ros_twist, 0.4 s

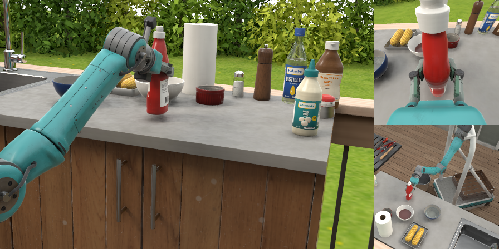R 993 455 1038, 64 69 -34, 74 -68 0, 49. Camera 526 -650 1232, 43 86 -27, 90 -44 4

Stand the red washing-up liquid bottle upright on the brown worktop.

twist: {linear: {x: -0.009, y: 0.003, z: -0.019}, angular: {x: -0.01, y: -0.01, z: -0.02}}
gripper: {position: 0.034}
